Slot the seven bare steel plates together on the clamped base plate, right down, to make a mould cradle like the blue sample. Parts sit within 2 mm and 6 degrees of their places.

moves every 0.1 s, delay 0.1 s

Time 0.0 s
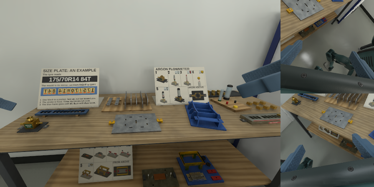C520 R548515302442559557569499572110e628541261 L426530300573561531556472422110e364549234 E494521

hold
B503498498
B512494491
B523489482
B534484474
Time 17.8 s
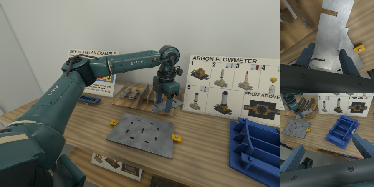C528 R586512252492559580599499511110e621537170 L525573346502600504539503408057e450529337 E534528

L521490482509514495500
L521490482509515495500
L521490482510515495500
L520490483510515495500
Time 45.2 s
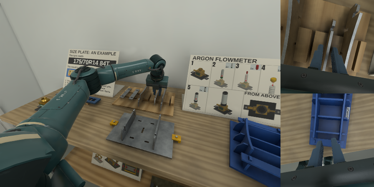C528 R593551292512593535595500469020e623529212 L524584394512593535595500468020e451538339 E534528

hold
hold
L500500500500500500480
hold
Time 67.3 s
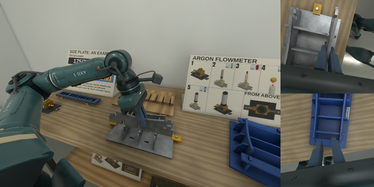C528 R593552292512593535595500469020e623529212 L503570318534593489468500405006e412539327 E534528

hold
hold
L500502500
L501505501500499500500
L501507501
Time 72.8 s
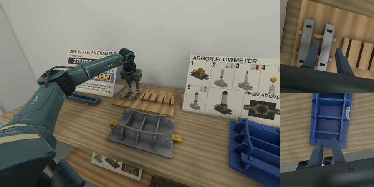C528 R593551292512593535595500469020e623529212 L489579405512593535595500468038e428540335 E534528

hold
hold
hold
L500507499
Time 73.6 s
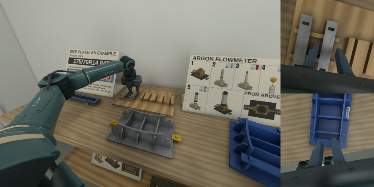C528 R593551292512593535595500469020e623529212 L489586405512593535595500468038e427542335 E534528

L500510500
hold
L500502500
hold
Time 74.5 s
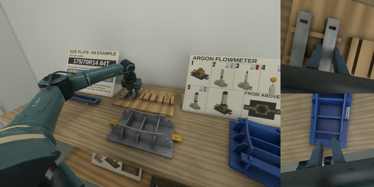C528 R593551292512593535595500469020e623529212 L489590405512593535595500468026e427543335 E534528

L500499500
L500493500
L501484499
L503474494
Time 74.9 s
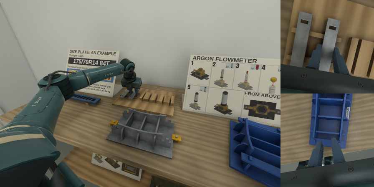C528 R593551292512593535595500469020e623529212 L489588405512593535595500468025e427542334 E534528

L506469487
L511473474
L517481462
L520488455
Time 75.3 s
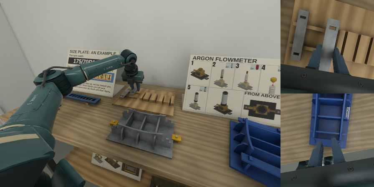C528 R593551292512593535595500469020e623529212 L493577396512593535595500468025e426539334 E534528

L521493454
L521496454
L521497454e505493501
L521498453500500501500
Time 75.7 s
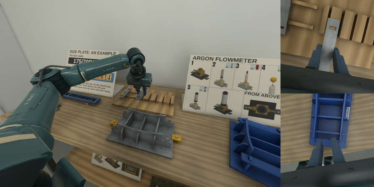C528 R593551292512593535595500469020e623529212 L503573374512593536595500468025e426537333 E534528

L521499453
L522499453
L522499453
L521500454
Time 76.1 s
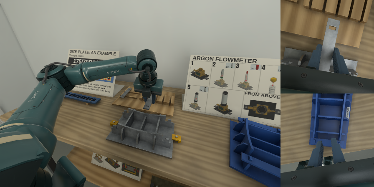C528 R593551292512593535595500469020e623529212 L511573356512593536595500468025e430535335 E534528

L520501454
L521501454
L521502455e531491504
L518504460e531491502
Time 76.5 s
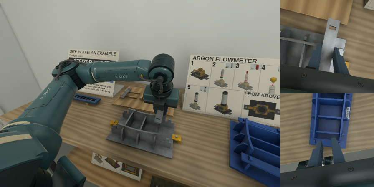C528 R593551292512593535595500469020e623529212 L520573336512593536595500468025e441533337 E534528

L515506468e527494501
L509510481
L503512493
L500508499
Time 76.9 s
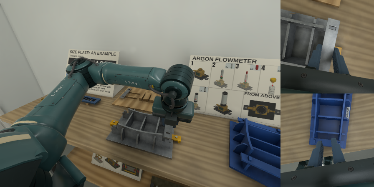C528 R593552292512593535595500469020e623529212 L525577325512593536595500468025e452531338 E534528

L500503501500499500500
hold
L500499500500500500500
L500500500
L500503500
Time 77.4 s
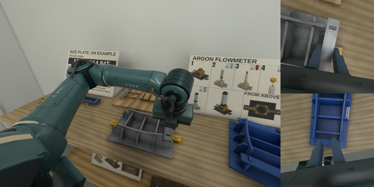C528 R593552292512593535595500469020e623529212 L525579325511593535595500469025e452532338 E534528

L500506500
L500507500
L500507500
L500507500
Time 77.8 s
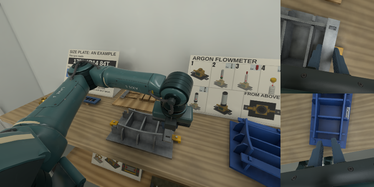C528 R593552292512593535595500469020e623529212 L525581325512593535595500469025e452533338 E534528

L500508500
L500508500
L500507500
L500504500
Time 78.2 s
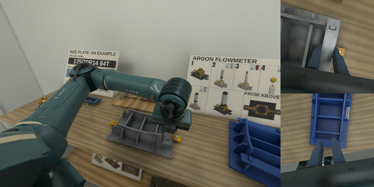C528 R593552292512593535595500469020e623529212 L525585325511593535595500469025e452535339 E534528

hold
hold
L499502500500501500513
hold
hold
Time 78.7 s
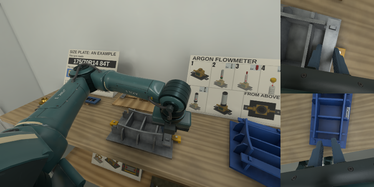C528 R593552292512593535595500469020e623529212 L525585325512593535595500468029e451535339 E534528

hold
L500496500
L500489500
L500478500
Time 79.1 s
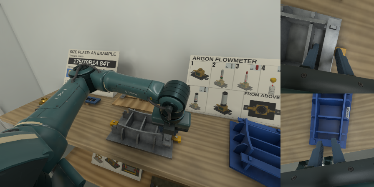C528 R593552292512593535595500469020e623529212 L525585325512593535595500468038e451535339 E534528

L499467501
L495462508
L488462520
L482469531
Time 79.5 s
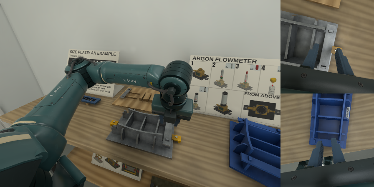C528 R593552292512593535595500469020e623529212 L524570327512593535595500468038e447529337 E534528

L477478538
L474487542e467502494
L474492544e470505494
L474494545e473507494
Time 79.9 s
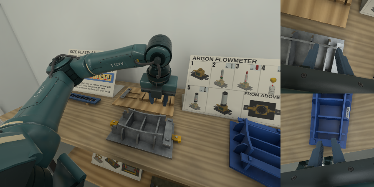C528 R593552292511593535595500469020e623529212 L515562342512593535595500468038e437529336 E534528

L474496545e477507494
L473497545e480506494
L473499544e482505494
L473500544500500500500
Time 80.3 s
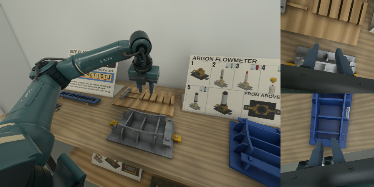C528 R593552292511593535595500469020e623529212 L502560364512593535595500468038e424532332 E534528

L473500545
L474501545
L474503545
L474505544
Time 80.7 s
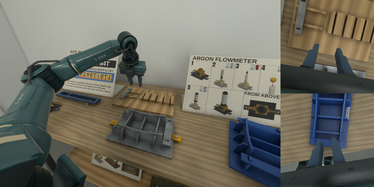C528 R593552292512593535595500469020e623529212 L492560381512593535595500468038e421534331 E534528

L474507544
L476512542
L478519540
L483527531
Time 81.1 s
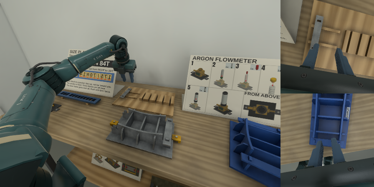C528 R593552292512593535595500469020e623529212 L480564400512593535595500468038e422536332 E534528

L490533518
L496532508
L499524503
L501514500
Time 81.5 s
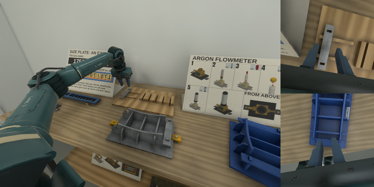C528 R593552292512593535595500469020e623529212 L475577409512593535595500468038e422540333 E534528

L501506499
hold
hold
hold
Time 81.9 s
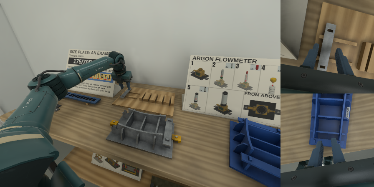C528 R593552292512593535595500469020e623529212 L475581409511593535595500468038e422542332 E534528

L500506500
L500514500
L500518501499499500500
L500517500e499501499
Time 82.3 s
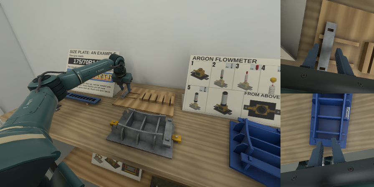C528 R593552292512593535595500469020e623529212 L475586409511593535595500468038e422543332 E534528

L500513500
L500508500
L500505500
L500502500
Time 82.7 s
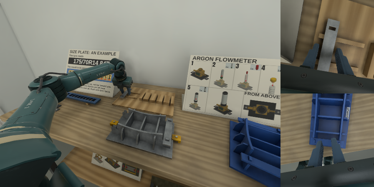C528 R593552292512593535595500469020e623529212 L475590409511593534595500469038e421543332 E534528

hold
hold
L500500500500500500462
hold
hold
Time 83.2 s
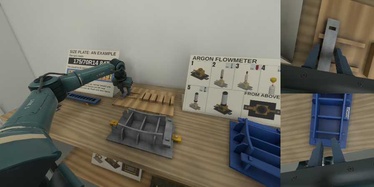C528 R593552292512593535595500469020e623529212 L475590409511593534595500469031e421543332 E534528

hold
hold
hold
L500496500
L500489500
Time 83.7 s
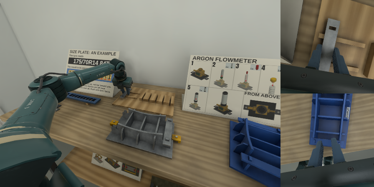C528 R593552292512593535595500469020e623529212 L475590409511593534595500469025e421543332 E534528

L500478496
L500470489
L500469477
L501477463
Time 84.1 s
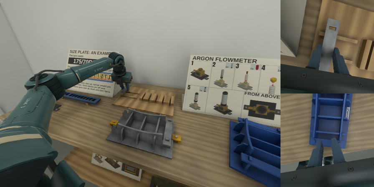C528 R593552292512593535595500469020e623529212 L475578404511593535595500469025e419540331 E534528

L502486452
L502492448
L502495447
L502498447
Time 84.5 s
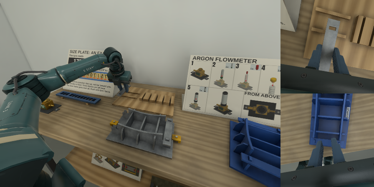C528 R593552292511593535595500469020e623529212 L476574383511593535595500469025e408541324 E534528

L503499447
L503500447
L502501447
L502501447
